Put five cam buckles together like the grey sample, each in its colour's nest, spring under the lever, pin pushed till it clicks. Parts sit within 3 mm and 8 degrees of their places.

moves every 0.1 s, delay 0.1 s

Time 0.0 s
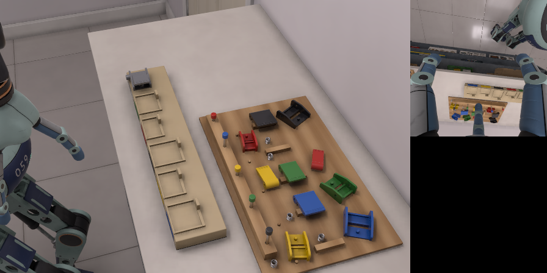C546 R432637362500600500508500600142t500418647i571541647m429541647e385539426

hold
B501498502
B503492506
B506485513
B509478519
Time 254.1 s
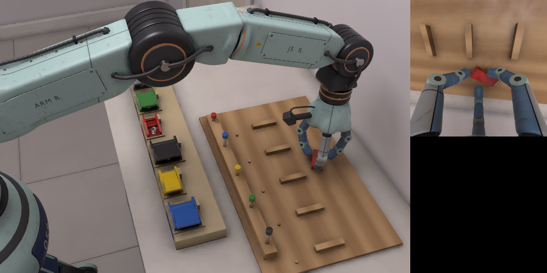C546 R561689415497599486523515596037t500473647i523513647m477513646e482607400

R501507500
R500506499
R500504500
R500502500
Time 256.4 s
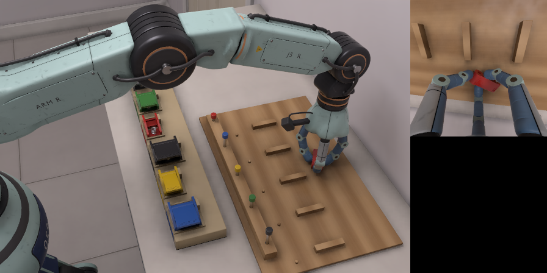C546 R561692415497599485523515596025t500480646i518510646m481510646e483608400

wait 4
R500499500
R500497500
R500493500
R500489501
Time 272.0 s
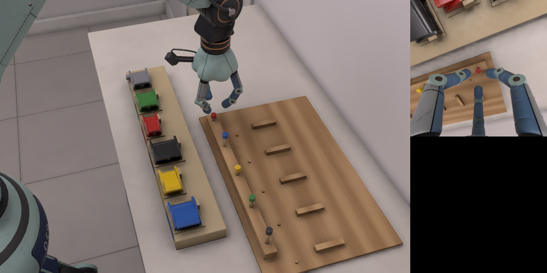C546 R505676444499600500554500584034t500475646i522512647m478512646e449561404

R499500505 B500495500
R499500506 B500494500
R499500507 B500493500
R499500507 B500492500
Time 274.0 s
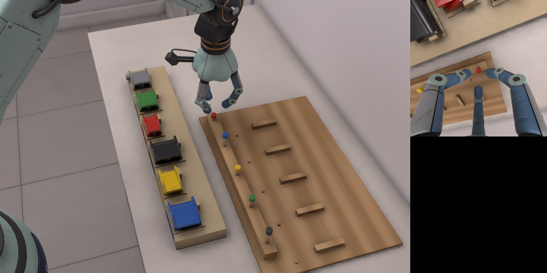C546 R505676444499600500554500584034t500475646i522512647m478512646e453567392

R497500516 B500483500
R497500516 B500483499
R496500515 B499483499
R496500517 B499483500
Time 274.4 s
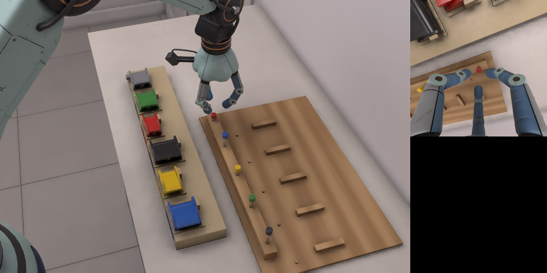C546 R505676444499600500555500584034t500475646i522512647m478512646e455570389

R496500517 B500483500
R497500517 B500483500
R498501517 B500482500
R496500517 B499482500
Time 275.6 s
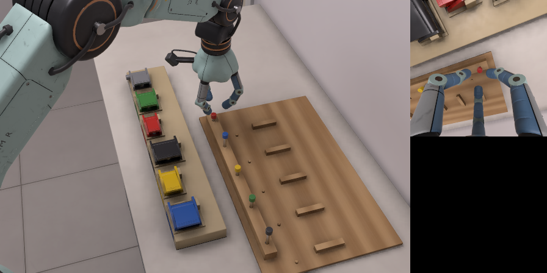C546 R505676443499600500555500584034t500475646i522512647m478512646e458580379

R498501515 B500484500
R497500514 B500485500
R496500515 B499486500
R497500514 B499486500
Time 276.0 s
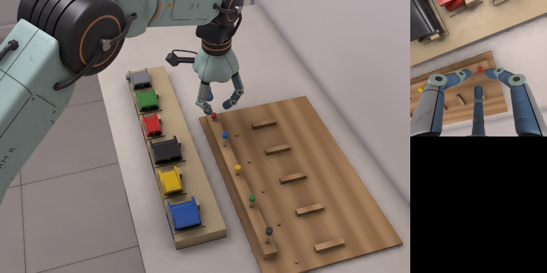C546 R505676443499600500555500584034t500475646i522512647m478512646e459584376

R497500513 B500486500
R497500512 B500487500
R498500512 B500488500
R498501513 B500488500
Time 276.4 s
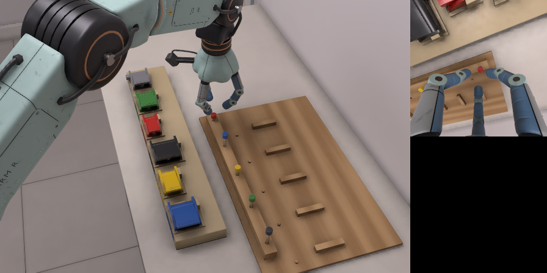C546 R505676443499600500555500584034t500475646i522512647m478512646e460588374

R498500511 B500489500
R498500510 B499489500
R498500510 B499490500
R498500509 B500491500
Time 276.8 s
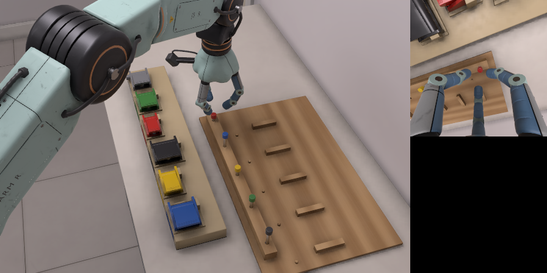C546 R505676443499600500555500584034t500475646i522512647m478512646e461592372

R498501508 B500491500
R499501507 B500492500
R499500507 B500493500
R498500507 B500494500
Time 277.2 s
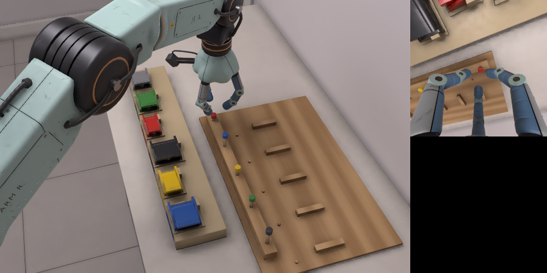C546 R506676443499600500555500584034t500475646i522512647m478512646e461595371

R499500506 B500495500
R499500504 B500495500
R499500503 B500496500
R499500503 B500497500
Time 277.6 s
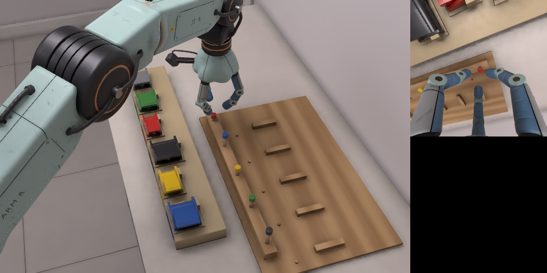C546 R505676443499600500555500584034t500475646i522512647m478512646e461597370

B500498500
R500500502
hold
hold
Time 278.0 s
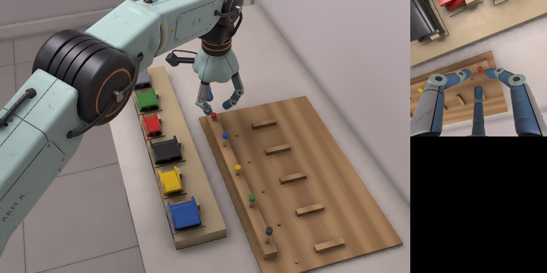C546 R506676443499600500555500584034t500475646i522512647m478512646e461598370

R500502501t500504500i496498500m503499500
R499503501m504498500
R499507501
R499510501t500503499i496498498m503498499
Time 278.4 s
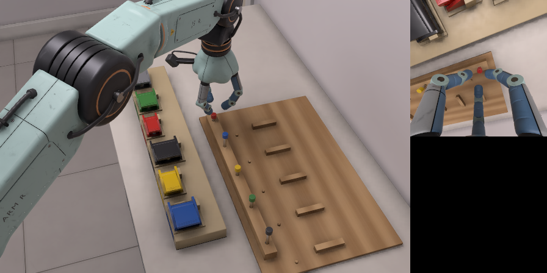C546 R505678444499600500555500584026t500479646i518510647m481511646e461599370

R500512502t500499500i499500500m500501500
R500512502499500499500t500503499i496498498m503498499
R500511502i497498499
R499510501
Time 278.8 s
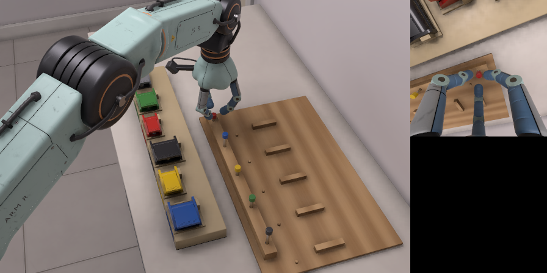C546 R505683444500600499555501584020t500482646i515509645m484509645e461602372

R500509500t500498501i503501501m499501501
R500507500
R500505500
R500503500i501501501
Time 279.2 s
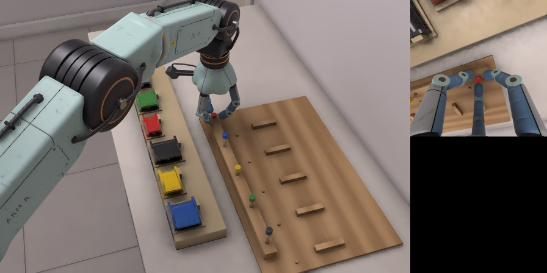C546 R505686444500600499555501584023t500480646i517509646m483510646e462604372

hold
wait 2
Rt500505500i496498500m504498500
hold
Rt500505500i495497500m504498500
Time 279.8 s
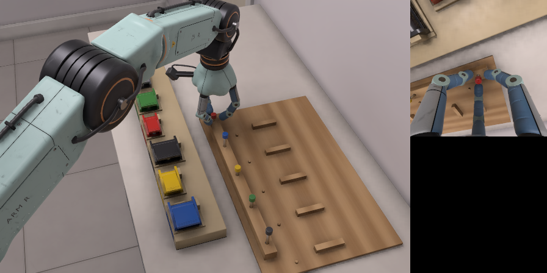C546 R505686444500600499555500584020t500482647i516509647m485509646e462604372

Rt500505500i495497500m504497500
Rt500505500i495497500m504497500
Rt500505500i495497500m504497500
Rt500502499i497498498m503499498
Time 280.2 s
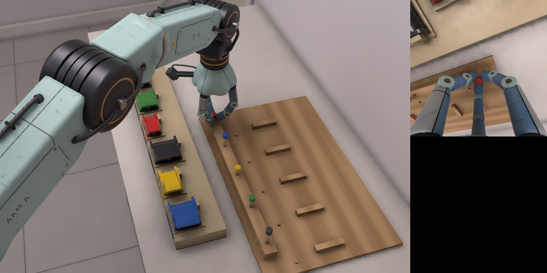C546 R505686444500600499555500584010t500487647i511507647m488507647e462604372

Rt500504497i493496495m507496496
Rt500508495i489494492m511494493
hold
Ri490494494
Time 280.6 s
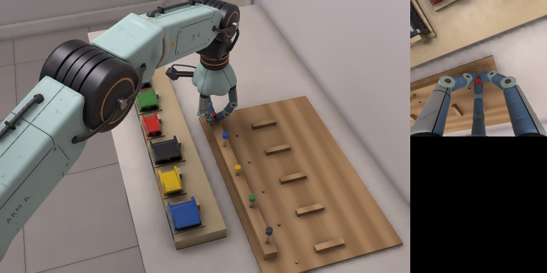C546 R505686444500600499555500584008t500488646i510506646m489506646e462604372

hold
hold
hold
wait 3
R500498500
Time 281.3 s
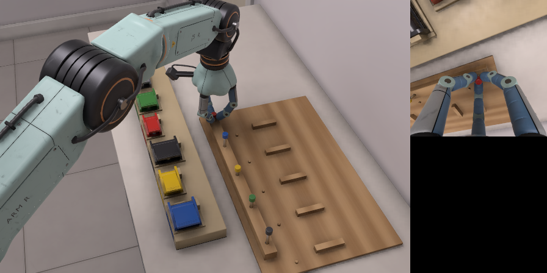C546 R505686444500600499555500584008t500488646i510506646m489506646e462604372

R500496500
R500495500
R500494500
R500493500
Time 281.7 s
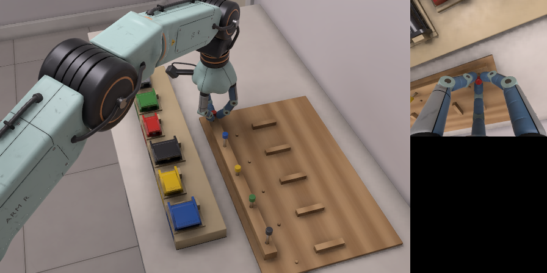C546 R505684444500600499555500584008t500488646i510506646m489506646e462603372

R500493500
R500494500
R500493500
R500492500
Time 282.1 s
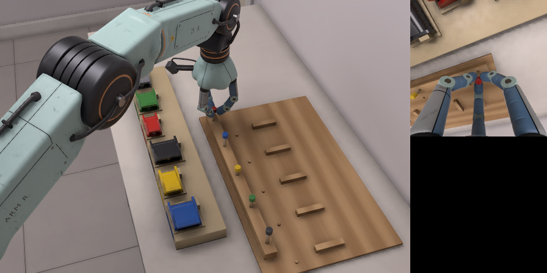C546 R505681444500600499555500584008t500488646i510506646m489506646e461602371

R500492500
R500493500
R500495500
R500497500
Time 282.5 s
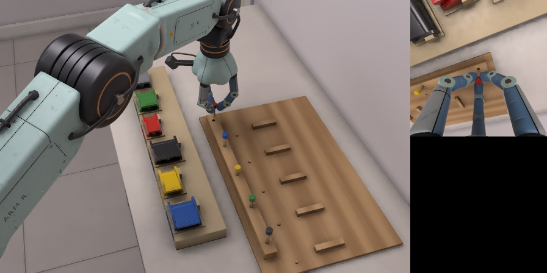C546 R505678444500600499555500584008t500488646i510506646m489506646e461601371

R500498500
hold
hold
hold
R498499499499498500500
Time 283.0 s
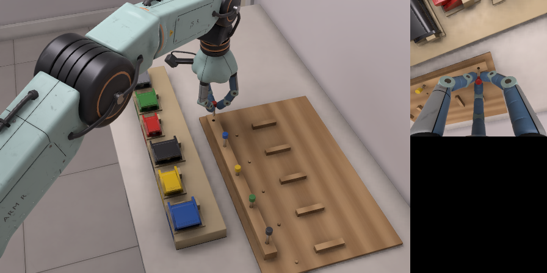C546 R505678444500600499555500584008t500488646i510506646m489506646e461601371

R496498497496497499500
R492495493493494498500t500508496i490495495m510494494
R488493489490492497500
R486491486488490496500
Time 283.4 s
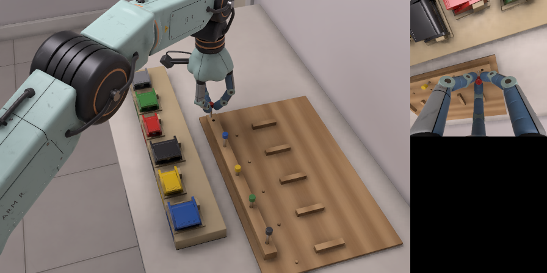C546 R501675440504599488546509588008t500488646i510506646m489506646e458599372

R484492485487489495500
R485491486486488495500
R486491486486488495500
R487493486486488495500
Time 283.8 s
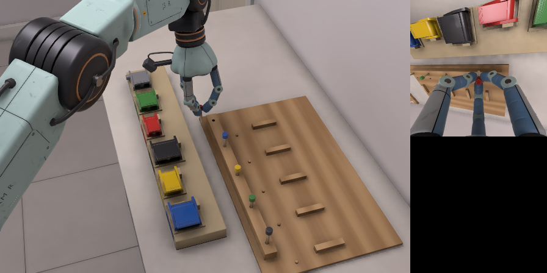C546 R496672434514595473532522592008t500488646i510506646m489506646e452595374

R487493487486488495500
R488494488487488495500
R488495488487488495500
R489496488487488495500
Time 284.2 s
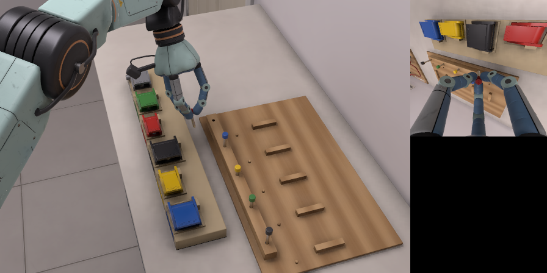C546 R491669428528587459518538591008t500488646i510506646m489506646e446592375

R489497489487487494500
R490498490487487494500
R490499492488487494500
R491500493488487494500
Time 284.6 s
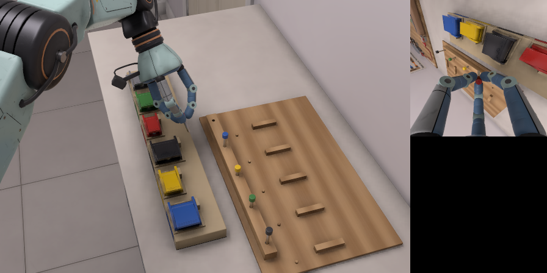C546 R487668424544575451504553584008t500488646i510506646m489506646e440589376

R491501494488487495500
R491502495488487495500
R492503495489487494500
R491503497489487494500
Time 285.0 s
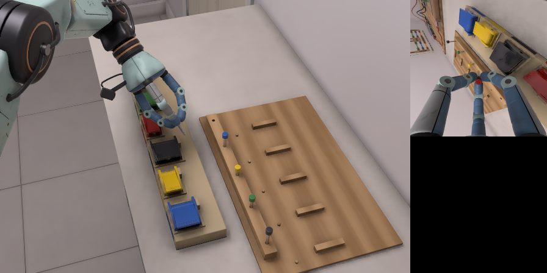C546 R484668421560562449494567574008t500488646i510506646m489506646e435588377

R490504498489487493500
R490504499490487493500
R490504500490486494500
R491504501490486494500
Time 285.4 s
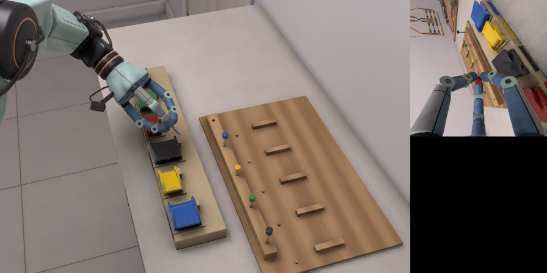C546 R480669421576547454487579560008t500488646i510506646m489506646e429589379

R490504502490486493500
R489504503490486493500
R488505504490486493500
R488506505490486494500
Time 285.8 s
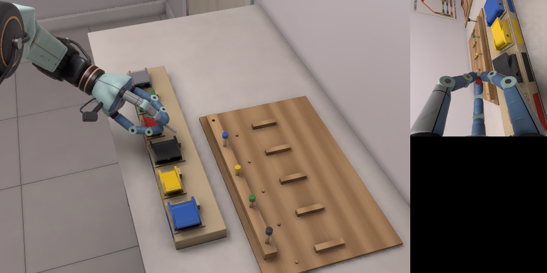C546 R476671422588532466485588544008t500488646i510506646m489506646e424590381

R487507506491485494500
R486507507492485493500
R484507507491485493500
R483507507491485493500
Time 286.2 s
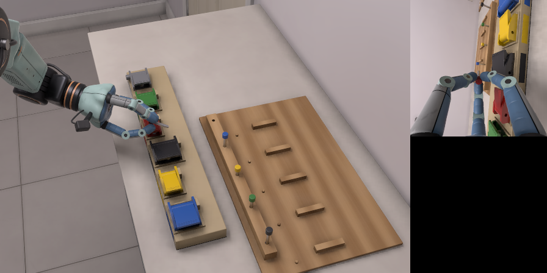C546 R470673426597520483486595528008t500488646i510506646m489506646e418593383

R482508508492485493500
R481509509492485493500
R481510509492485493500
R480510508493484494500
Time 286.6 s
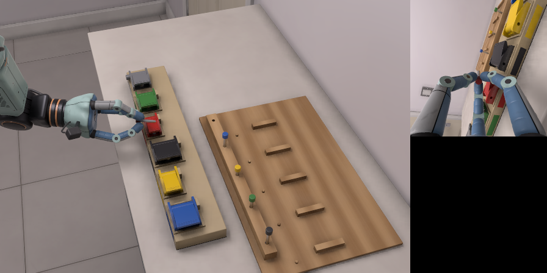C546 R462677430600508504491599513008t500488646i510506646m489506646e412597385

R479511506493484494500
R480511506494486494500
R482513506495488494500
R488513506496491496500
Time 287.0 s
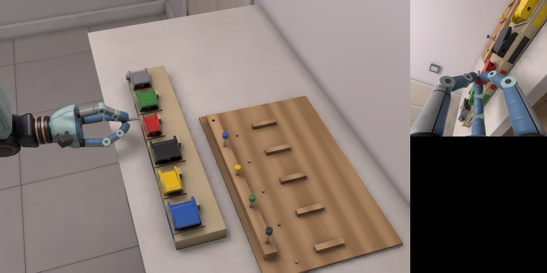C546 R452682434596500527499600502008t500488646i510506646m489506646e406601386

R494513504497494498500
R500511502
R503510501
R503507501500499500500
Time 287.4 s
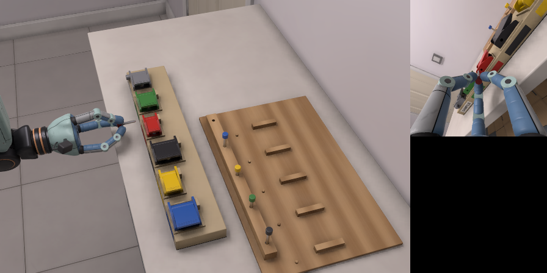C546 R452687435595500530500600500008t500488646i510506646m489506646e406606388

R501504501
hold
R500501500
hold
hold
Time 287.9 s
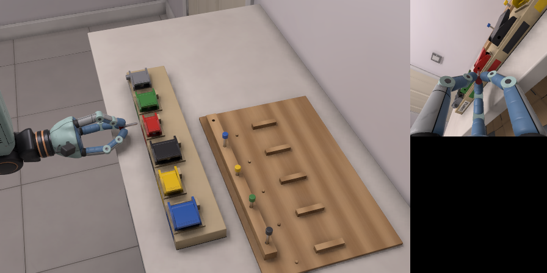C546 R453688435595499531500600500008t500488646i510506646m489506646e406607388

R501500501
R501500501500501500500
R502500501
R503499501
R504499501499501501500
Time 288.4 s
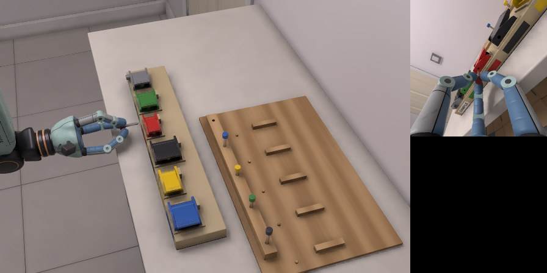C546 R453688435595499530500600500008t500488646i510506646m489506646e407607388

R504500501
R504500502500501500500
R504500502500501500500
R503500501
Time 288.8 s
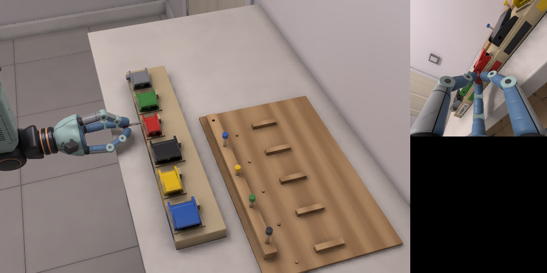C546 R455688436596500528500600500008t500488646i510506646m489506646e408607388

hold
hold
R500500500
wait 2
R501500500
hold
